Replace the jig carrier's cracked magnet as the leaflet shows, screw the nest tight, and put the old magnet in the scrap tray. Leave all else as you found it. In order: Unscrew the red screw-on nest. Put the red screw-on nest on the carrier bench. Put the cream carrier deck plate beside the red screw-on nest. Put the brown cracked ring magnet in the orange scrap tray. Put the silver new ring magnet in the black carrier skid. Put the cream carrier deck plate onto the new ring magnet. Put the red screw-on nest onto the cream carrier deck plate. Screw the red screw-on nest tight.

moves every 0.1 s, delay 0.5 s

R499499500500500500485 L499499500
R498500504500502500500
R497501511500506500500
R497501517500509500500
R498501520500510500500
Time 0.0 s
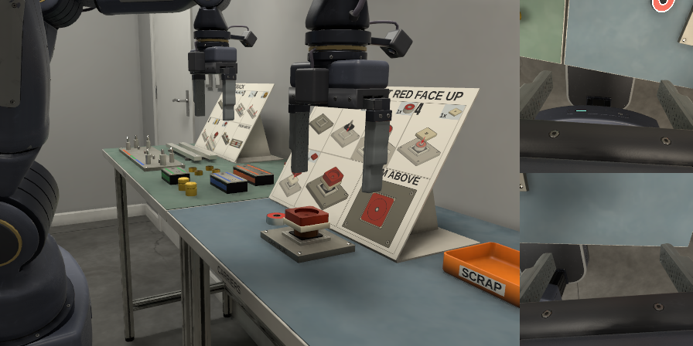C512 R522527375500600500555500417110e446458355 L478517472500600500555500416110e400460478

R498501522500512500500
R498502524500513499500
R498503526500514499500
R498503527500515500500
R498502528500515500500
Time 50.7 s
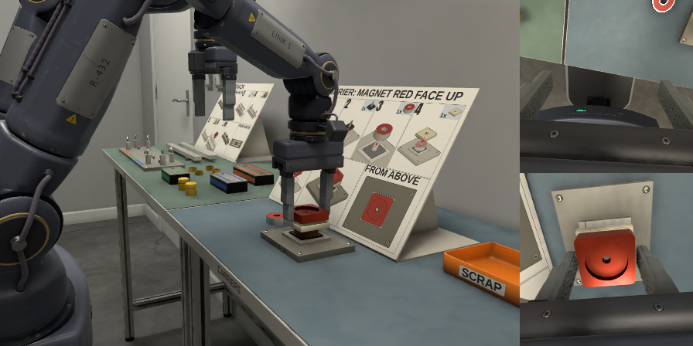C512 R521555433500600500411500455061e469465382 L478517472500600500555500416110e400460478

R499499500500487500500
R499499500500482500500
R499499500500480500504
R499499500500477500504e505503495
R500499499499475499504
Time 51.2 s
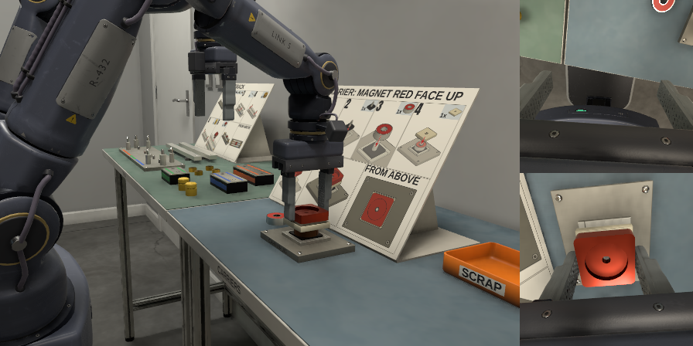C512 R521555433500600500411500455056e469465382 L478517472500600500555500416110e400460478

R500499500500475499504
R500499501500473499504
R499499501500472500504
R499499501500471500504
R499499501500470500504
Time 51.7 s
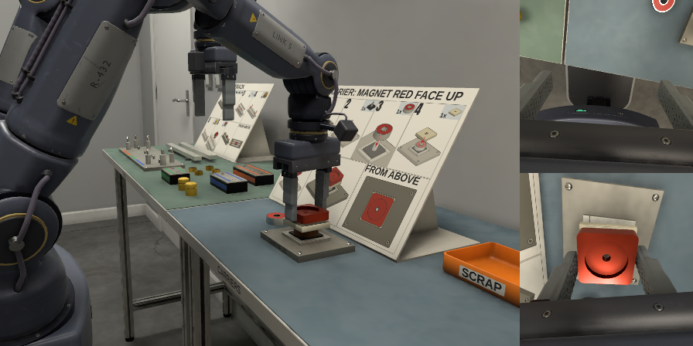C512 R520555433499600500424500435059e470466381 L478517472500600500555500416110e400460478

R498499502500468500504
R499499501500465499504
R504498499501471498504
R507499498500473498504
R510500500501476497504
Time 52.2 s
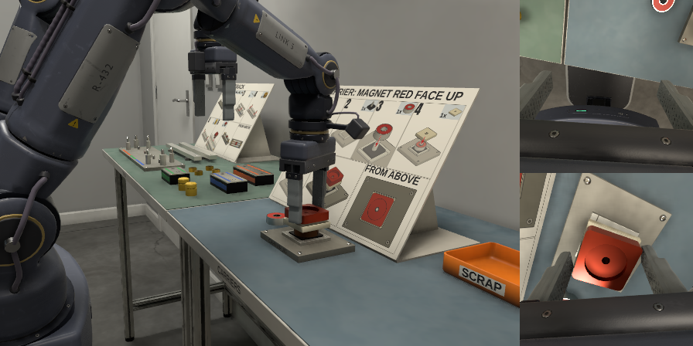C512 R521555432500600500447500415072e471466380 L478517472500600500555500416110e400460478

R509502500501478498504
R501500500501481500500
R499498500501482499495
R498497500500482499500
R498498500500481500495
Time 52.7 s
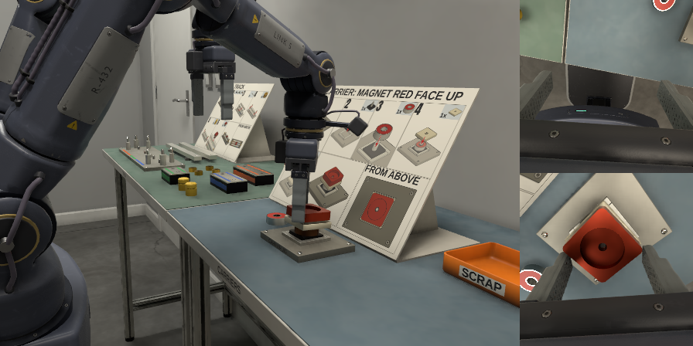C512 R518554433498600499489499401073e472467378 L477516472500600500555500416110e400460478

R499500499500482500500
R499500499500487500495
R498499500500494500500
R498499500500499500495
hold
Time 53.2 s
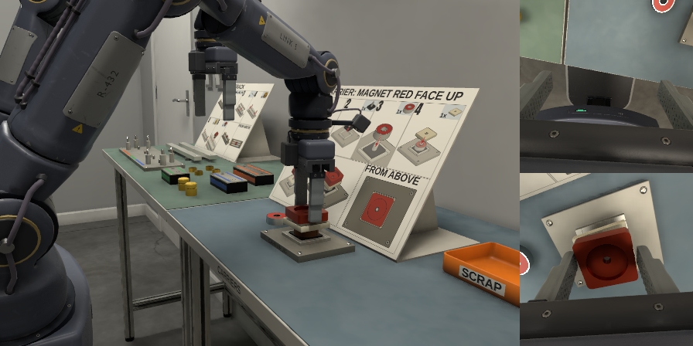C512 R521554433500600500527500404062e473468377 L478516472500600500555500416110e400460478

R498499500500500500495
hold
hold
hold
hold
hold
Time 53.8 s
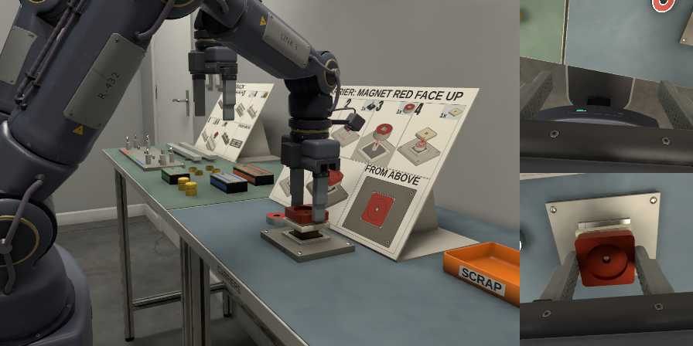C512 R521554433500600500545500411056e474468376 L478517472500600500555500416110e400460478

hold
R498498500
hold
R499497500
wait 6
R499498500
R499497499
